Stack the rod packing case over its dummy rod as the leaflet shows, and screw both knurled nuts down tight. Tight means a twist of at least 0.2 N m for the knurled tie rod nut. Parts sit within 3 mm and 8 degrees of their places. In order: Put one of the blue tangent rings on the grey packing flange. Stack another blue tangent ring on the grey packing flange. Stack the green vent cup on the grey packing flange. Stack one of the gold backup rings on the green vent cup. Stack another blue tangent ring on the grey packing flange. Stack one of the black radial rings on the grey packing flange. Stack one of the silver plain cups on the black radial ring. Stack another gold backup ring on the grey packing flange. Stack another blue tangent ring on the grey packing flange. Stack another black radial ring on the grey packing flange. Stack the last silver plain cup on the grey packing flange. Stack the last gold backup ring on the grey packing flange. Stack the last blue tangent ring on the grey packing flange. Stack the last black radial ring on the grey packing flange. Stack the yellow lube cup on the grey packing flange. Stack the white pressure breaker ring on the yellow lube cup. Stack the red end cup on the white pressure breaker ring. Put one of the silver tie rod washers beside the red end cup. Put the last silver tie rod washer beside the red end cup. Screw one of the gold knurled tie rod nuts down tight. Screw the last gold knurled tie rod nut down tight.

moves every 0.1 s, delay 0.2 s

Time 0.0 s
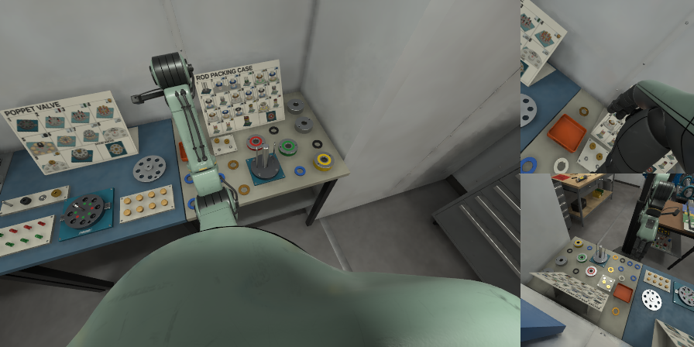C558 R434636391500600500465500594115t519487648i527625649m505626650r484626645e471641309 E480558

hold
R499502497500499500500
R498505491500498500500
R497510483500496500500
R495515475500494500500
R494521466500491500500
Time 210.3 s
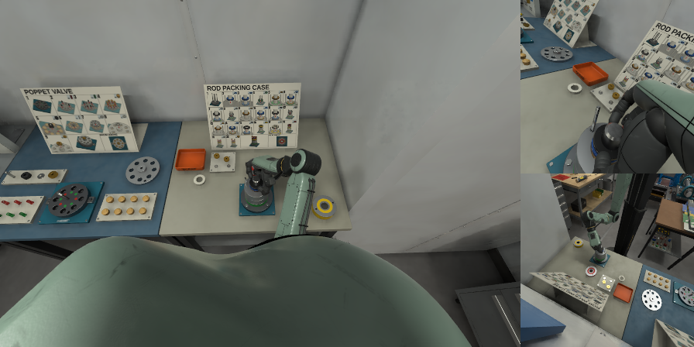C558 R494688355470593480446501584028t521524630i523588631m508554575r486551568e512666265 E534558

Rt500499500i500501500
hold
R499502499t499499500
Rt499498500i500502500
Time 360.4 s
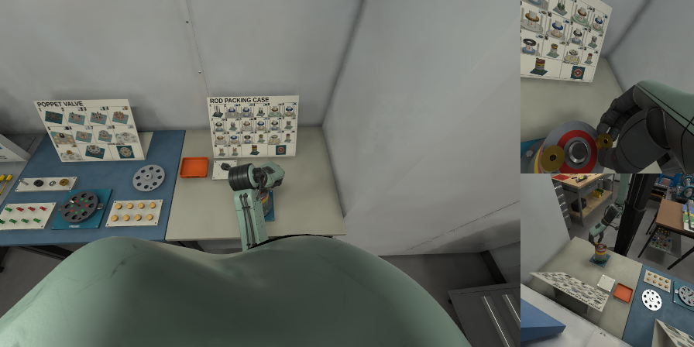C558 R505692355500600500571500570015t512539648i531573649m508574650r486550568e505667253 E534558

R500500501500514500500
R500500501500513499500t517531488
R499500502499512500500
R499500502499510500500t518530488i497485494m500489494
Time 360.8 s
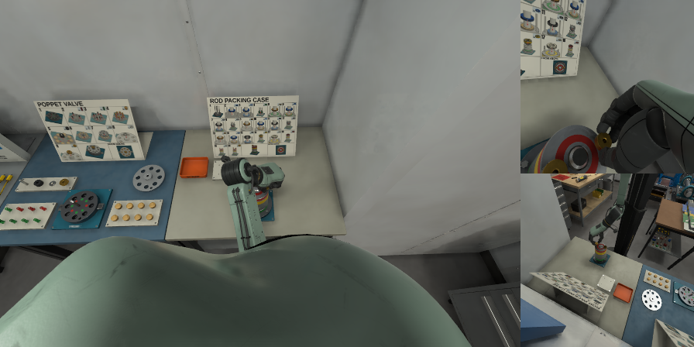C558 R505692355500600500584500554014t512539648i531574649m507571649r486552568e503667258 E534558

hold
Rt520530488i497484494m500490495
hold
hold
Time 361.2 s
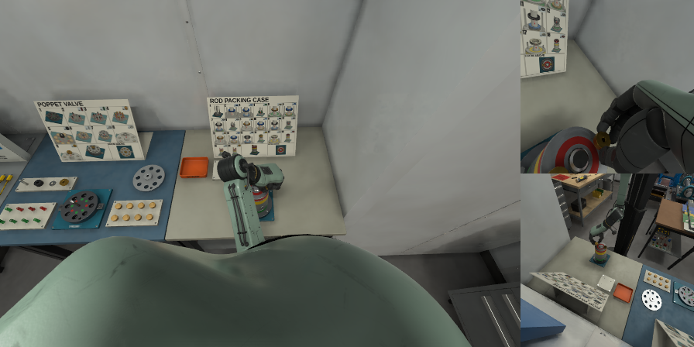C558 R506692354500600500588500547013t513540647i531575649m508570648r486552568e502666260 E534558

Rt510515496i498491497m499495498
Rt499500500i499500500m500501500
Ri500501500
Rt501500500m501501500
Rt502500500i500501500m500501500
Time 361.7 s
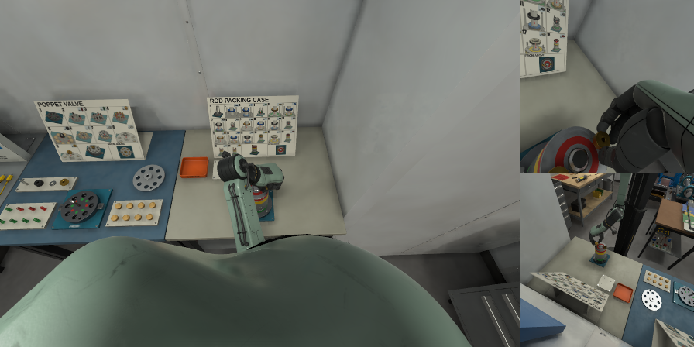C558 R506692355500600500589500546015t511539648i531576650m508570648r486552568e502666260 E534558

Rt502499500i500501500m500501500
Rt503495500i500505500m500505500r500500501
Rt507490500i500509500m500511500r500498505
Rt509490500i499507500m500513501r500499506
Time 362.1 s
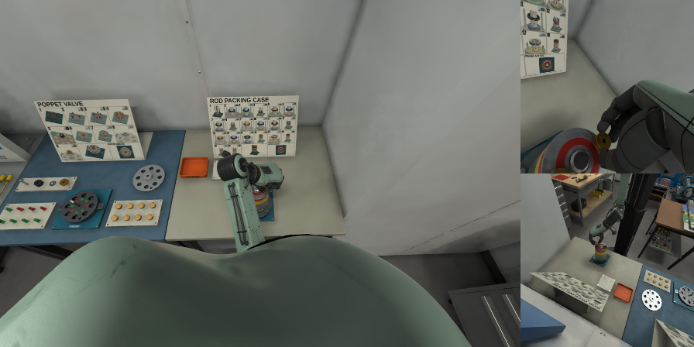C558 R506692355500600500589500546021t512536648i532578650m508574648r486552568e502666261 E534558

Rt506494500i499503500m500508501r500499506
Rt502499501m500502501r500499506
Rr500498505
Ri500499500r500498504
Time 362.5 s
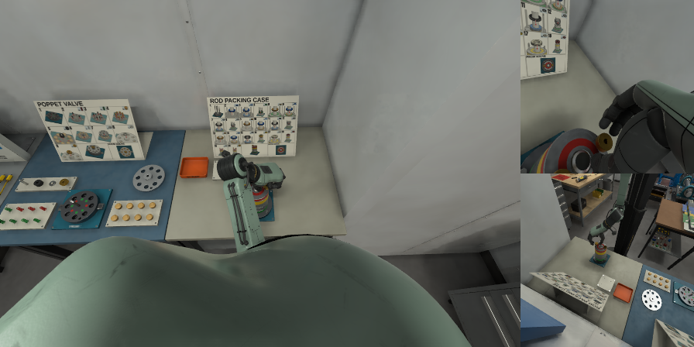C558 R505692355500600500589500547039t520527648i531585650m508585649r486551574e502666260 E534558

Rt500501500m500499500
R500500500500491500500
R500500500500474500500
R501500499500464501500
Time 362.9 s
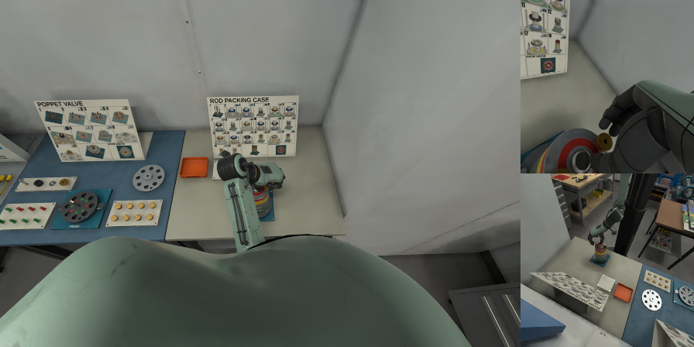C558 R505692355500600500588500548037t519528649i531584650m508584650r487548579e502666260 E534558

R501499498501462501500
R501499499501464500500
R501500500501466500500
R500501500501467501500i500501500
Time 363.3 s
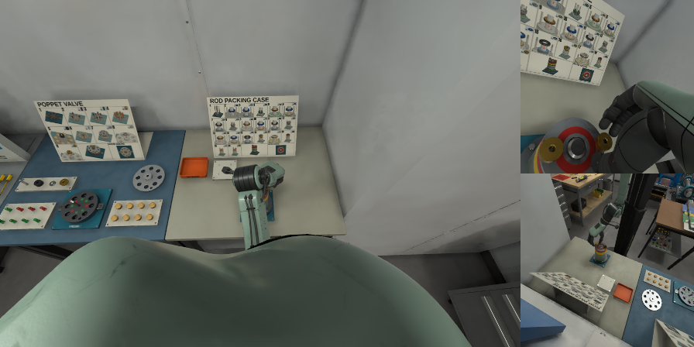C558 R505691355500600499552501586036t520528649i531584650m508584650r487548579e505668251 E534558

R500500500501477501500t500504500i500497500m500496500
R501499499501491500500
Rt500504500i500496500m500496500
R500500500t500504500i500496500m500496500
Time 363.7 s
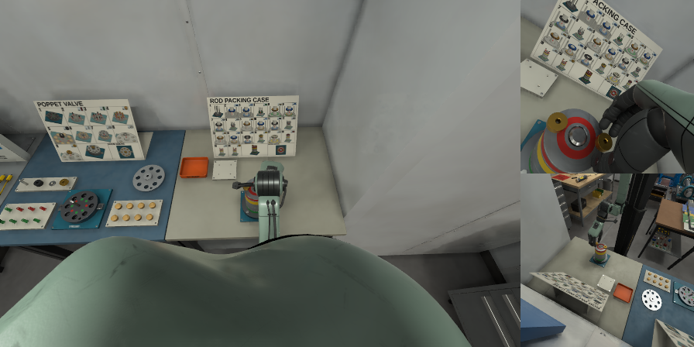C558 R505691355500600500514500599031t520531649i531582650m508581650r487548579e507668245 E534558

Rt500504500i500496500m500496500
Rt500504500i500496500m500496500
Rt500504500i500496500m500496500
Rt500499500i500496500m500496500
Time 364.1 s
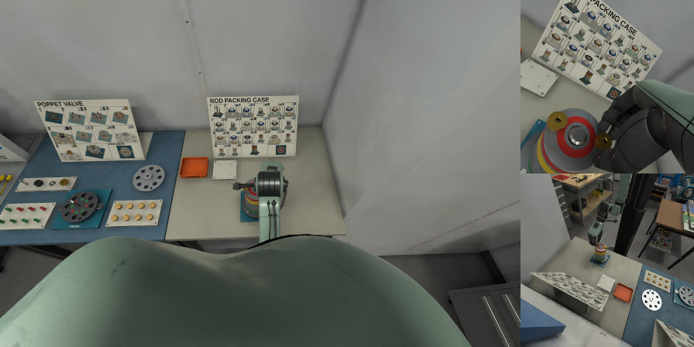C558 R506691355500600500514500599023t520535649i531577650m508577650r487548579e507668245 E534558

Rt500502500i500501500m500499500
Rt501514496i499495498m500495497r500500498
Rt502526491i498490496m500490495r500500496
Rt503532488i498486495m499486494
R500500500500508500500t503530489r500500496
R500500501500520500500i498486496r500500497
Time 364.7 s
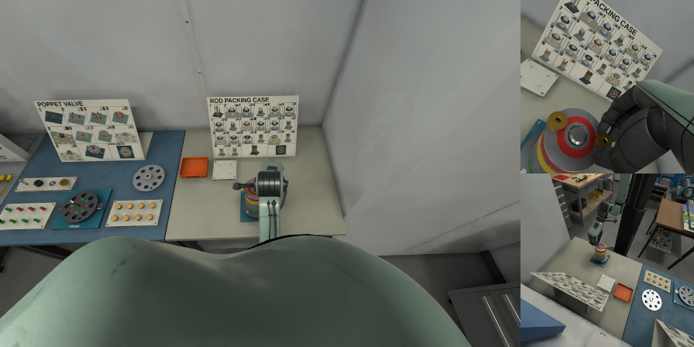C558 R506692355500600500514500599018t520538648i530575649m508574649r487548577e507668245 E534558

R500500501500524500500r500500497
R500500501500524500500m500487494r500501497
R500500501499522500500
R501499501499520500500t510530489i498489496r500501497
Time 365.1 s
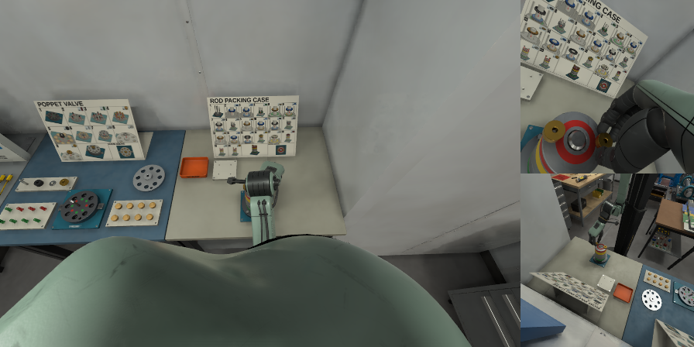C558 R505692355500600500537500593017t516538648i531573649m507574649r487548573e507668246 E534558

R501500501500518500500
R500500500500517500500t513530489m500485493r500501497
R500499501499516500500
R501500501499515500500t515529489r500502499
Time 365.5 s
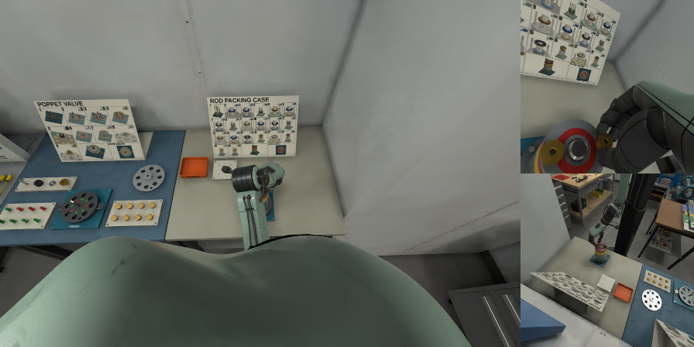C558 R505692355500600501565500576016t512539648i532572649m508574649r487550569e505668252 E534558

R500500501500514500500
R499499502500514500500t517530489i497489496
R499499502499513500500
R499499503499512500500t519530489i496488496
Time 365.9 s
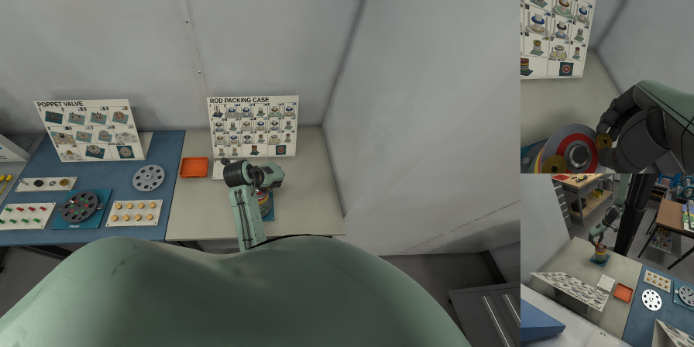C558 R505692355500600501579500562015t512539647i532572649m509574649r487551568e504667256 E534558

R499499503500509500500
R500499502
hold
Rt503528489m499484493
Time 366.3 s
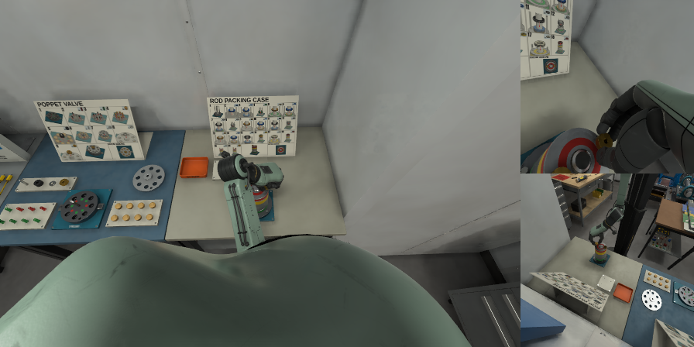C558 R505691355500600501588500547017t521538649i530572649m508575649r487552568e502666260 E534558

Rt495517493i499491496
Rt494496502i500497499m500495498
Rt497488505i501502501m500503501
Rt497487505i500502501m500504501
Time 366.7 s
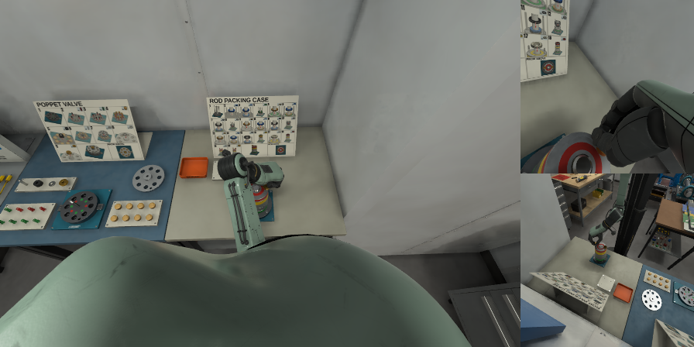C558 R505691356500600501588500547000t536557642i529569648m508571648r487552568e501666260 E534558

Ri500502500
Rt497491503i500502500m500502500
Rt498494501i500503500m500502499
Rt495489501i500507500m500506499r500499502
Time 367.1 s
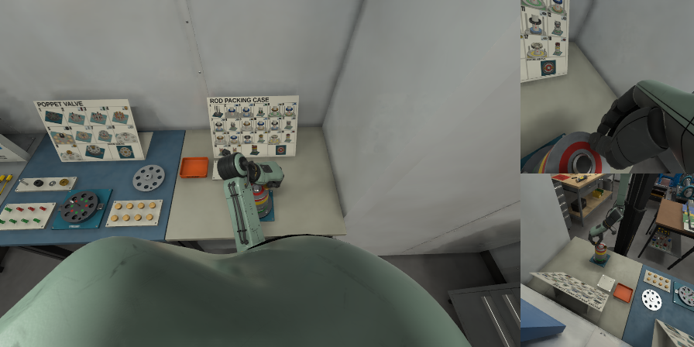C558 R505691356500600501589500546008t535547646i529572649m508576650r487552568e502666261 E534558

Rt489482502i501513501m500510500r500498506
Rt487479502r500497508
Rt490489501m500504501r500498508
Rt495498500
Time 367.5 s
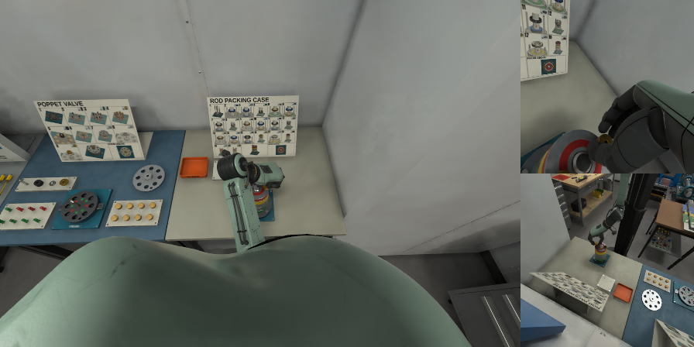C558 R505691355500600500588500547026t530535647i530579649m508582649r487550570e502666261 E534558

Rr500500503
R501496499t499500500i500503500m500502500r500500502
R502490498500499500500t499500500i500501500m500501500
R506482497500494500500t499496500i500504500m500504500
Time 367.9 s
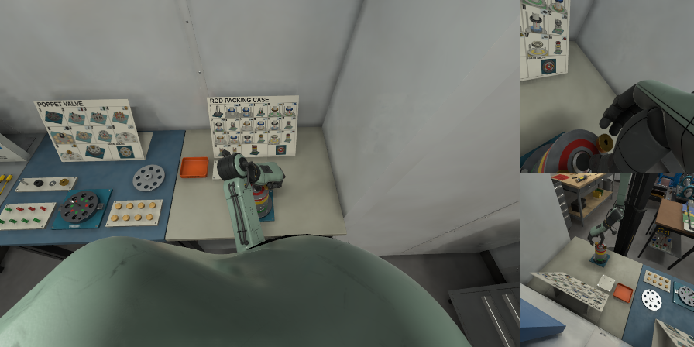C558 R505691355500600500588500547041t520526648i530586650m508586650r487548579e502666261 E534558

R511474494500488500500t500493500i500506500m500507500
R519470489500481500500t500490500i500509500m500510500
R525468486500474500500t500489500i500510500m500511500
R527469485500472500500t500489500i500511500m500511500
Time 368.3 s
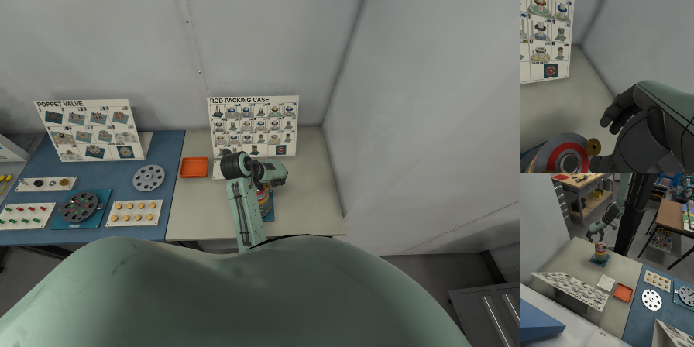C558 R509682353500600500581500558052t520521649i531592650m508592650r487548579e504667258 E534558

R526472485500472500500t500489500i500511500m500511500
R521478487500477499500t500489500i500511500m500511500
R515485492500485499500t500489500i500511500m500511500
R508492497500492500500t500489500i500511500m500511500
